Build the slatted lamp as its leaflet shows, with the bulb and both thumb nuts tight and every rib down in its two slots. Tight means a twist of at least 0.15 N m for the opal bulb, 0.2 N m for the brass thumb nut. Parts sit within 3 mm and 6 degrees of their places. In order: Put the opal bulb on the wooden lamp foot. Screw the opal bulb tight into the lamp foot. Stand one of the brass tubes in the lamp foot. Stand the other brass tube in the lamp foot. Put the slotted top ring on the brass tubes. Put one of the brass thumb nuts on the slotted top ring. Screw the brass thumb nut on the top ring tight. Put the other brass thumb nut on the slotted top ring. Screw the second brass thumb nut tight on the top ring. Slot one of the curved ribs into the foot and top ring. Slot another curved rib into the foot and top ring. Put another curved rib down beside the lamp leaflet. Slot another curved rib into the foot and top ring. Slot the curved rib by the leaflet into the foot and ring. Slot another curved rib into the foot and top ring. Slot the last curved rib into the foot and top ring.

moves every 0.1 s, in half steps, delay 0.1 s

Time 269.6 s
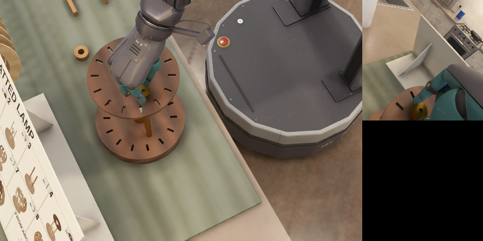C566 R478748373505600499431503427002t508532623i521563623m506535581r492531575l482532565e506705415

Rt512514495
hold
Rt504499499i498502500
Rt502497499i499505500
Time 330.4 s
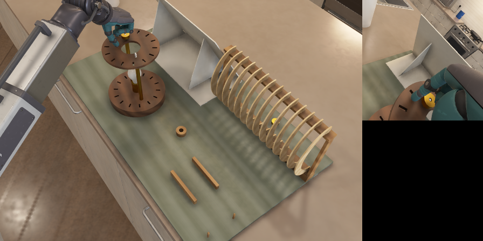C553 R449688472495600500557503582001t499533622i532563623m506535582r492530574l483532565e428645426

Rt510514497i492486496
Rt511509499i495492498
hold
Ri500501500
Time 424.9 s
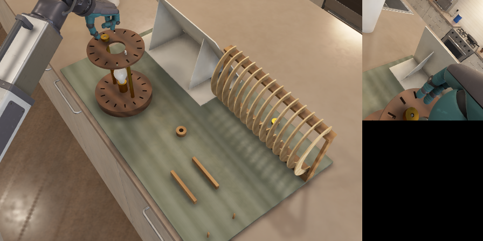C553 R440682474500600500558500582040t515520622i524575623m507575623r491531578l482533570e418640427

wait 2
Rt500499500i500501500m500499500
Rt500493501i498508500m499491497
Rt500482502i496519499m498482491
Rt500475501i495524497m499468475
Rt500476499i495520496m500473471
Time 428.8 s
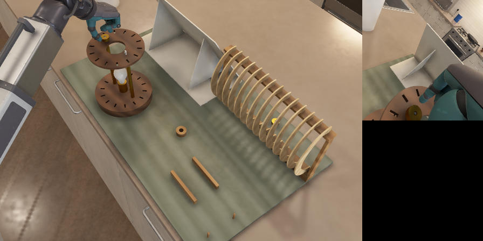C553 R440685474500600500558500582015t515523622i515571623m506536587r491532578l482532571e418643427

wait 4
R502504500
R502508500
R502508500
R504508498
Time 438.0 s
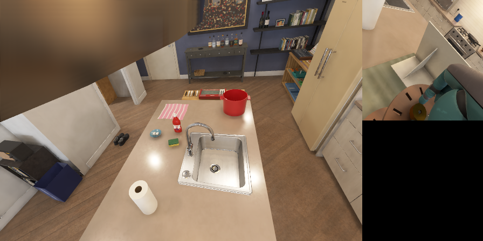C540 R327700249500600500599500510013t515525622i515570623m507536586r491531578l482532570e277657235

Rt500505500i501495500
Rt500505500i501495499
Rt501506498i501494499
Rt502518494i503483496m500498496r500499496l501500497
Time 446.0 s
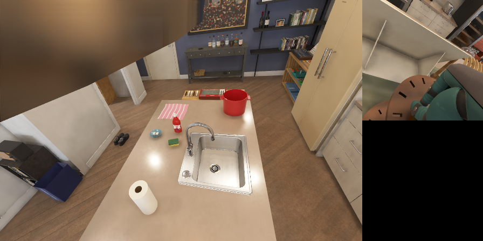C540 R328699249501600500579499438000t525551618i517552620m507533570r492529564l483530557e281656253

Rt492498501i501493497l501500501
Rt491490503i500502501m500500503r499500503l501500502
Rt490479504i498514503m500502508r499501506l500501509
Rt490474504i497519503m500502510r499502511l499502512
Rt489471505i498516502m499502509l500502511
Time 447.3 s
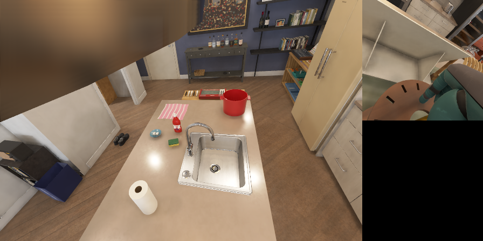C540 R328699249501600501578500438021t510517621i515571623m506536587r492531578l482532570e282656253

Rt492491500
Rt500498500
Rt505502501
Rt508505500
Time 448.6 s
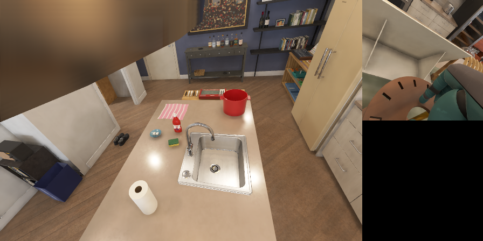C540 R328699249501600500579499438014t515524622i515571623m506536587r492531578l482532570e281657253

hold
R502496494
R502492491
R504488493502500501500
R505484494
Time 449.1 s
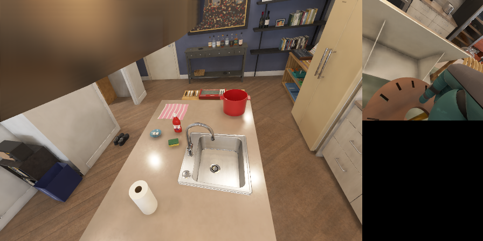C540 R328698248501600501579500439014t515524622i515571623m506536587r492531578l482532570e282655252

R504478495
R503478497
R501480498
R503484497
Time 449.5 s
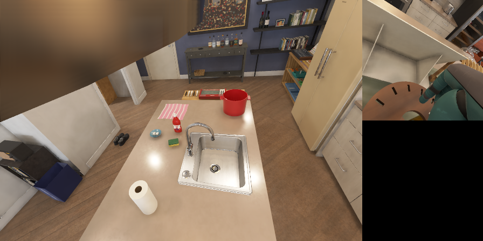C540 R328694248500600501579500438014t515524622i515571623m506536587r492531578l482532570e282652252

R503490497
hold
R500500497
hold
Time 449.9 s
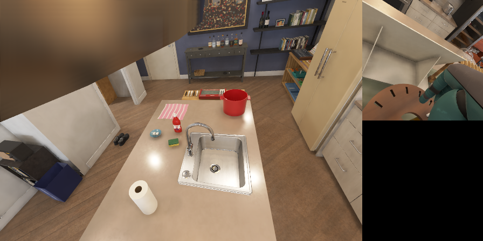C540 R328693248501600501579500438014t515524622i515571623m506536587r492531578l482532570e282651252

hold
hold
R499500502500492500500t500498500i500501500
R496502505500482500500t500495500i500505500
R492502506500472500500t500494500i500506500
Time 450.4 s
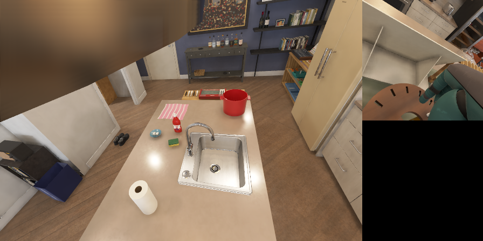C540 R328693249501600501581500442015t515523622i515572623m506536587r492531578l482532570e281651251

R488500508500466500500t500495500
R486500509500464500500
R486500509500464500500
R486500509500462500500
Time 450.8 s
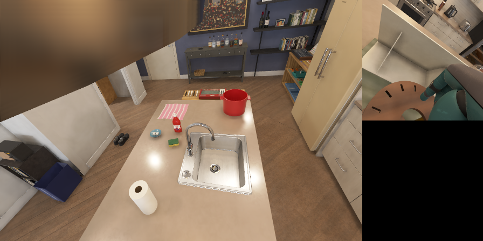C540 R325693251500600500593500463023t515518622i515577623m506536587r492531578l482532570e276651248

R488500508500462500500
R488500508500464500500
R489500509500464500500
R489500509502464501500
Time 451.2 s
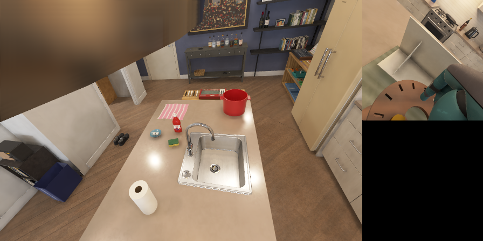C540 R323693253500600499599500489024t515518622i515577623m506536587r492531578l482532570e272652244

R488500508502464501500
R488500508500464500500
R486500509500464500500
R491500508502472501500
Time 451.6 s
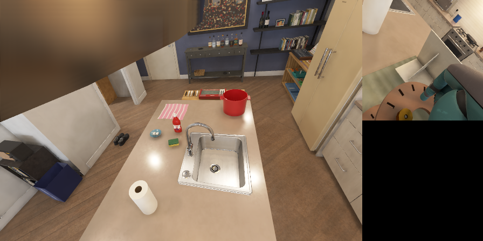C540 R319693256500600499598500519024t515518622i515577623m506536587r492531578l482532570e271652240

R495500503503480500500
R497500500
hold
hold
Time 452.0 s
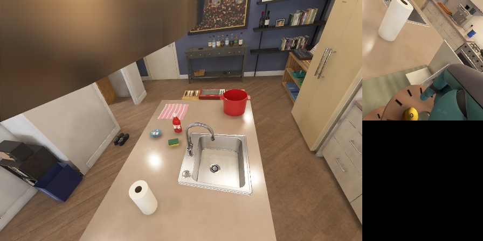C540 R318693257501600500596499527024t515518622i515577623m506536587r492531578l482532570e270652238

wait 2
Rt500499500i500502499
Rt500493501i501509499m499506510
Rt500484501i503517498m498520526
Rt500477501i506522497m498550535
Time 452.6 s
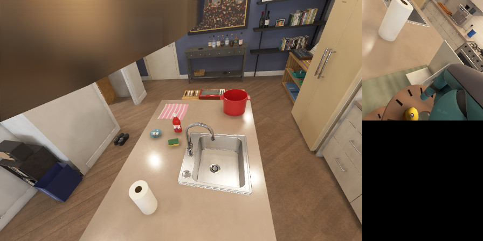C540 R318693257500600500596500527031t515514623i515582623m506539593r492531578l482532570e270652238

Rt500479499i505518496m499556525
Ri506511497m502548510
Rm502526501
Rm502511499
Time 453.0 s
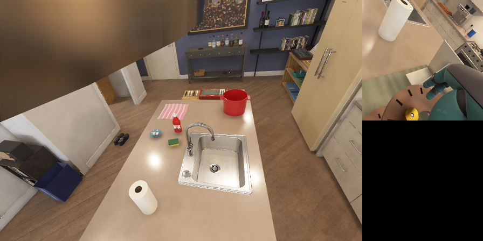C540 R318693257500600500596500527093t515491622i522603619m505598623r492531578l482532570e270652238

hold
Rt500503500i500497501m500496500
R503500497t500507500i500494502m500492500
Rt500510500i500491503m500489500
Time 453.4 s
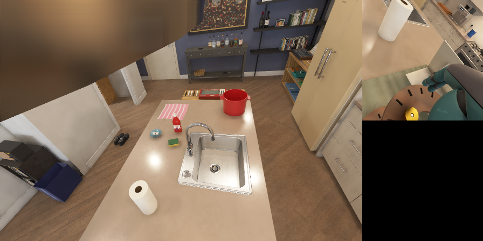C540 R318693257500600500596500527092t515493622i524601620m506600623r492531578l482532570e270652238

Rt500511500i500490503m500489500
R501500496t500511500i500489502m500489500
Rt500511500i500489501m500489500
Rt500510500i500489501m500489500
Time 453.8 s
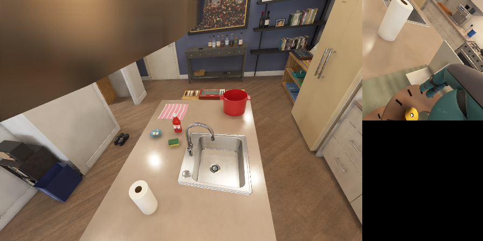C540 R319693257500600500596500527062t515508622i524586623m506585623r492531578l482532570e271652238

Rt500508500i500490500m500488500
Rt500506500i500489500m500488500
Rt500505500i500490500m500495500
Rt500506500i500496500m500495500
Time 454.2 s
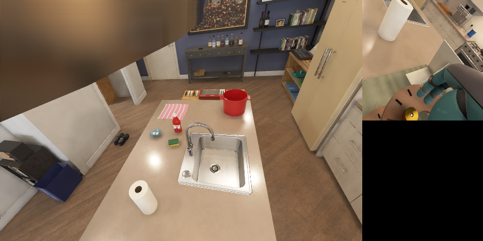C540 R319693257500600500596500527043t515516622i524574623m506573623r492531578l482532570e271652238

Rt500507500i500496500
Rt500499500m500499500
Rt501508498i499492499m500493498r500499498l501500499
Rt500501500i500499500m500499500r499500500l500500501
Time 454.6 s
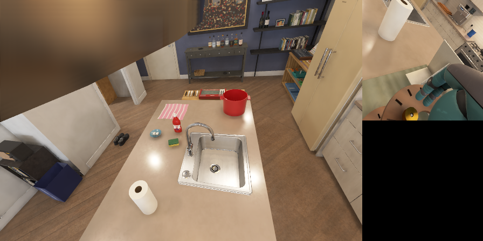C540 R319693257500600500596500527035t515520622i523570623m506570623r492531578l482532570e271652238

Rt500504500l500500501
Rt500509498i500497499m500497499r500500499l501500500
Rt500502500i500501500m500502500r501500500l501501500
R501502498m500502500
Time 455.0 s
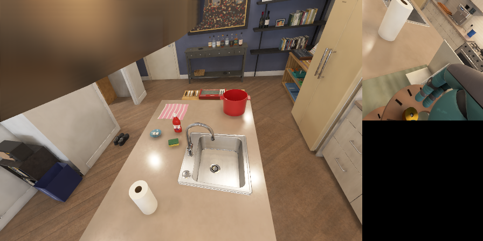C540 R319693257500600500596500527024t515528621i523567622m506567622r491531578l482532570e271652238

R500502497
R500504497r499500500
R500506497
R500508497
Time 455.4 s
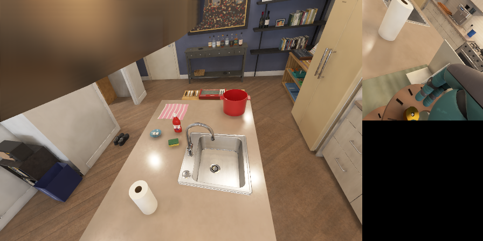C540 R318695257500600500596500527030t515525622i523570623m506571623r491531578l482533570e270653238

R503508497
R503506497
R503506497
R501506498
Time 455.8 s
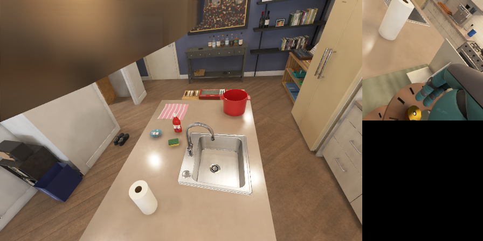C540 R318696257500600500596500527030t515525622i523570623m506571623r491531578l482533570e270654238

R501506498
R501506498
hold
hold
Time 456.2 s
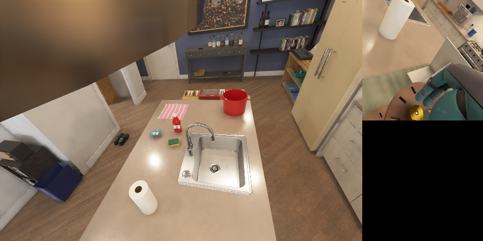C540 R318697257500600500596500527030t515525622i523570623m506571623r491531578l482533570e270655238

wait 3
R503502497
R503506497
R502508494
R502508494
R503506497
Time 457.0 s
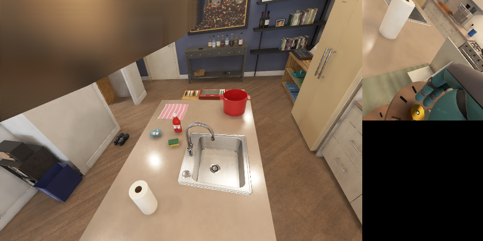C540 R319698257500600500596500527030t515525622i523570623m506571623r491531578l482533570e270657238

R503506497
hold
hold
R501500498
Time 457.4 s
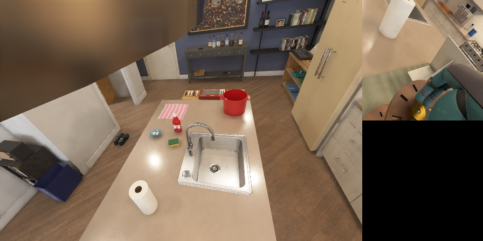C540 R319699257500600500596500527030t515525622i523570623m506571623r491531578l482533570e271657238

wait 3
Rt500503500i500497500m500497500
Rt500505500i500496500m500496500
Ri500495500m500496500
Rt500499500i500496500m500496500
Rt501510497i500496499m500497499r500499498l501500499
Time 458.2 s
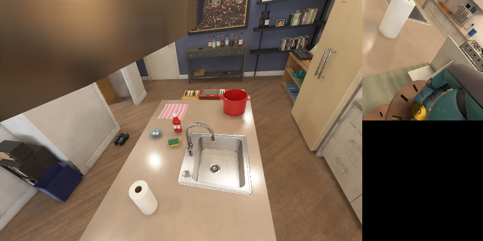C540 R319699257500600500596500527024t515527622i523565623m506566623r491531578l482533570e271657238

Rt502522492i499491498m500491497r501499496l501499497
Rt503531486i498487496m499487494l502499496
Rt503528488i498489496m499490495r500499496l502499496
Ri498488496m499489495r500499496l502500496
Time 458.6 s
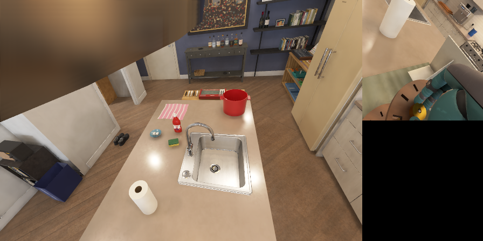C540 R319699257500600500596500527017t516530621i523562622m506563621r492531575l482532567e270657238

Rt503526489m500490496r500499496l501499496
Rt502525490i499489497m500492497r500499496l501499496
Rt502523491i499490498r500499496l501499496
Rt502521492i499491498m500493498r500499496l501500496
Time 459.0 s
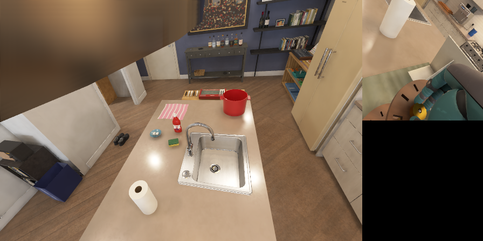C540 R319699257500600500596500527017t516530621i523562622m505562621r492529570l484530561e270657238

Rt503530486i498486496m500488495r500499496
Rt504536481i497483494m500485493r500499496
Rr500500496l500501499
Rt504536482i497482494m500485493
Rl500500499
Rt504534484i498484495m500486494r500500497
Rt503531486i498485496m500488495
Rt502528488i499487496m500489496
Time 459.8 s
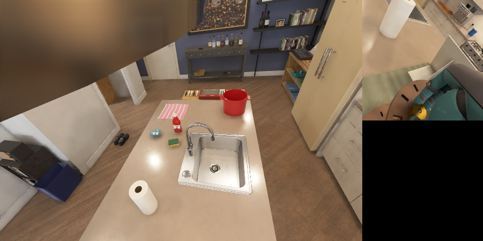C540 R319699257500600500596500527016t516530622i523562622m505562622r492528564l483531556e270657238

Rt502526489i499488496m500491496
R503500497t502524490i499489497
hold
hold
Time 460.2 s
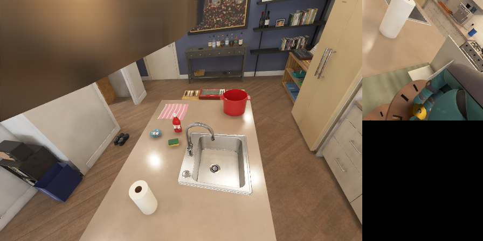C540 R319699257500600500596500527016t516530621i524562623m505562622r492528564l483531556e270657238

hold
hold
R503500497
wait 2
Rt501517494i498492498m500494497
Rt500505499i499498500m500498500r500500499
Rt500499500i500501500m500501500r500500501
Rr499500500
Ri500501500m500501500r500500499
Rt500500499i500501500m500501500r500500499
Rt500498500i500504500m500504500
Rt500496500i500505500m500506500r500500503l500500504
Rr499501506l500500505
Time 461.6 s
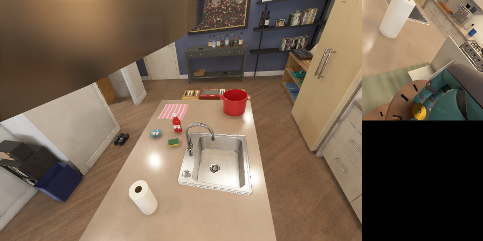C540 R319699257500600500596500527025t516526622i524566623m505567622r492528565l483531557e270657238

Rt499498500i500503500m501502501l499501510
Rt499500500r499502508l500500506
Rr500502506
Rt500501500r500502505l500500505
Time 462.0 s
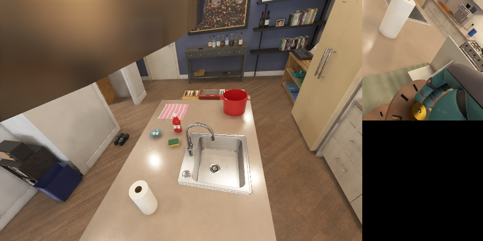C540 R319699257500600500596500527029t515525622i524569623m506569623r491530574l482531565e270657238

Rr500501503l500502506
hold
Rt500501501i499497500m500497500r500500501
R500498497t500504501i499494500m500494500
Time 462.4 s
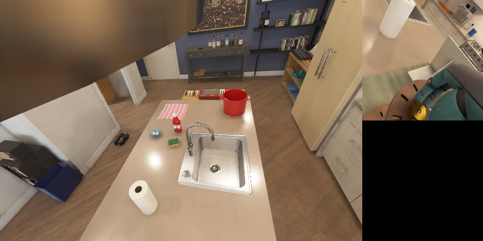C540 R319699257500600500596500527028t515525622i524569623m506569623r492531578l482532570e270657238

Rt500505500i500493500
Rt500506500m500495500
Rt500503500i500499500m500499500
Rt502517494i498491498m500491496r500499497l500500499
Rt504530486i497484495m499484492r500499496l501499496
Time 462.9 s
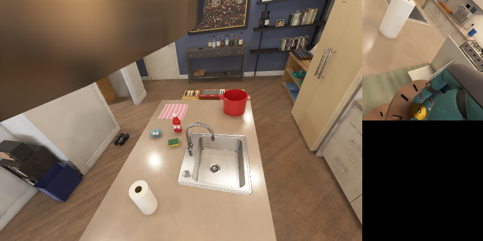C540 R318699257500600500596500527017t515530622i523562623m506563623r492531577l482532569e270657238

Rt504532484i497483495m499483492
Rt503528487i498485496m499485493r500499496l502499496
Rr500499496l502500496
Rt503526488i498486496m499486494r500499496l501500496
Rt502523490i498489497m500489495r500499496l501499496
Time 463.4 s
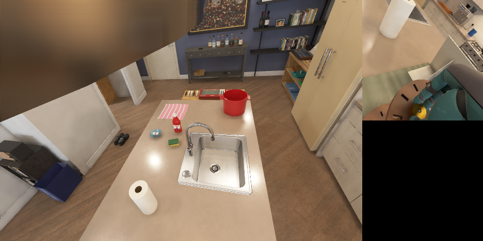C540 R318699257501600500596499527016t516531622i524561623m506562623r492530573l484531564e270657238

Rt501519493i498491498m500491497r500499496l500499496
R501498496499502502500t501515494i499494498m500493497r500499496l500499496
R501498496500516500500t501514496i499494499m500494498r500499496
R501498496500530500500t500512496i499495499r500499496l500501498
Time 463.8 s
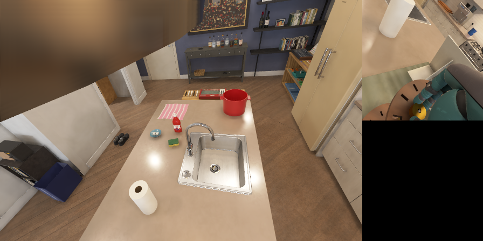C540 R319699257500600500597500523017t515530622i524562623m506563623r492528568l483530558e270657239

R500498497500538500500t501515495i498494498m500493497r500500496
R501498498500540500500t502516494i498493498m499492496
R503498497500538500500t504516494i498492498
R503498497500534500500t506522491i498489497m499489495r500501498
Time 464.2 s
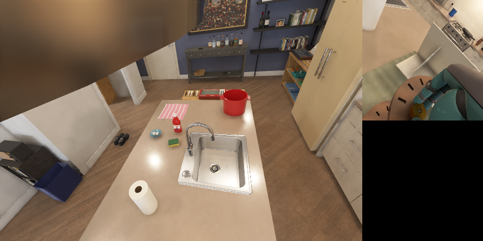C540 R318699257500600500600500496016t511531621i524562623m506563622r492528565l483531557e269657245

R501498496500522500500t508526488i497487496m500487494
Rt509528488i497485496r500501498
Rt509528487i497484495m500487495
Ri497483495
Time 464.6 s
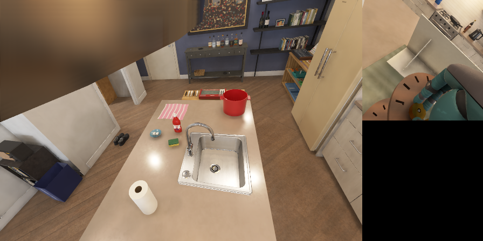C540 R318699257500600500599500486015t512531621i525562623m507561622r492529564l483531557e269657247

Rt509525490i497485496m499489496
Rt508521492i497488497m499491497
Rt504510497i498494499m500496498r500500499
Rt500501500i500501500m501500500r500500501l501500500
Rt500500499m500501500r499500500l501500500
Rt500500499i501501500r500500499l499500500
Rt501500499i500501500m500501499r500500499l499500500
Rt501499500i500501500m500501499
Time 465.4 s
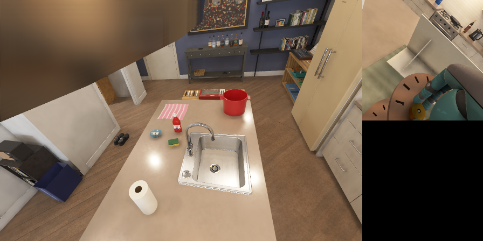C540 R318699257500600500599500486020t511529621i525564623m507563622r492529564l482531556e269657247

Rt501495500i500507500m500505499r500500501l501500502
Rt503495500i500506499m500507500r500500503l501499506
Rt502497501i499504500r499501510l500500506
Rt502500501i499501500m500502501r499501508l499501507
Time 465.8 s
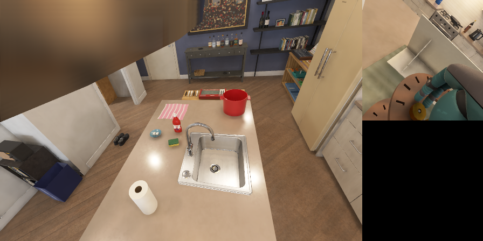C540 R318699257500600500599500486031t514524622i524570623m507570622r492529571l483531562e269657247

Rl500501505
Rt501501500r500502505l500501507
hold
Rr500501503
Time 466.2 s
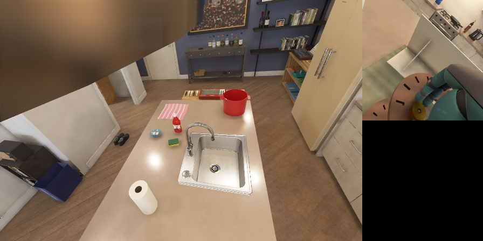C540 R318699257500600500599500486029t515525622i524570623m507570623r492531577l482532568e269657247

Rl500501502
R503494500500498500500t500498500i500502500m500502500l500501502
R504488501500494500500
R504484498499488502500
R503482497500484500500
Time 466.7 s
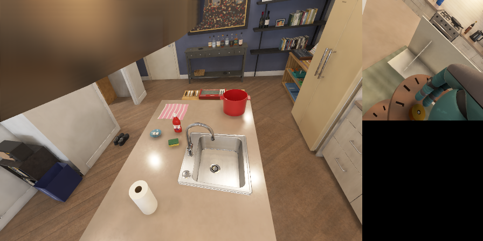C540 R319697257500600499600500490033t514524622i524572623m507571623r492531578l482532570e269655247

R501484496500484500500
R501488496502484501500
R501492496502488501500
hold
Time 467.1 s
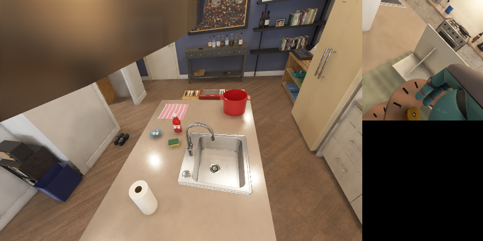C540 R319695257500600500600500501033t514523622i524572623m507571623r492531578l482532570e270653244

hold
hold
Rt501499500i500502500m500499500
Rt500491501i498511500m499491495
Rt500479502i496522499m498481487
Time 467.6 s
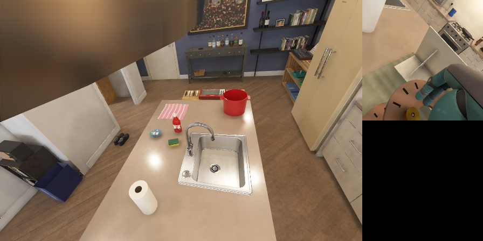C540 R319694257500600500600500502035t515522622i524575623m506569622r492531578l482532570e269653244

Rt500472500i493527496m499474476
Rt501475499i495521496m500477475
Rt500485498i495511496m501484478
Rm501492487
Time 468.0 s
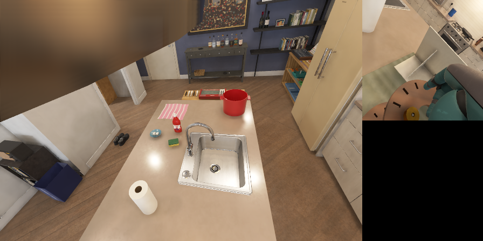C540 R319694257500600500600500502064t515492623i517602619m505540594r492531578l482532570e270653244

Rm501496493
Rm500498497
R503500497t500504500i500497501m500499498
R503502497t500507500i500493502
Rt500510500i500491503
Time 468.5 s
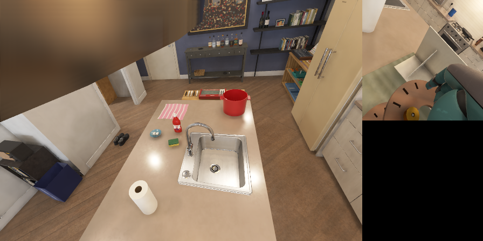C540 R319694257500600500600500502061t515492622i515601619m506536587r492531578l482532570e270653244

Rt500511500i500490503
Rt500511500i500491502
Rt500511500i500491502
Rt500510500i500490501
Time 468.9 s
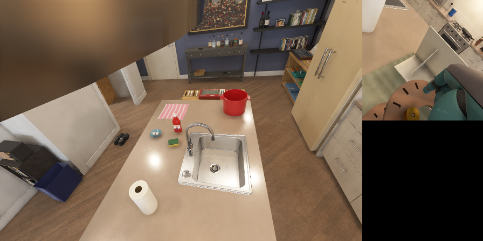C540 R319695257500600500600500502040t515507622i515588622m506536587r492531578l482532570e270653244

Rt500507500i499489501
Rt500506500i499489500
Rt500504500i500489500
Rt500505500
